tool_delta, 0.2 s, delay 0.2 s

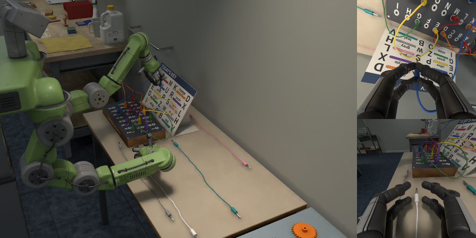R -151 978 1462, -41 37 83, 90 0 44, 21, tips 18 -19 146, 18 19 146, -18 19 146, -18 -19 146. L -97 797 1803, 30 90 32, -73 0 68, 0, tips 18 3 146, 18 -7 146, -18 -6 147, -18 9 147. Base. Camera 1051, 0 49 87, 100 -1 0

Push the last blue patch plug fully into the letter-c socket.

R500500500500500500499t500500500i500500500m500500500r500500500 L507586509524494544501t500486492i500521489m500523487r500477488 B500500500
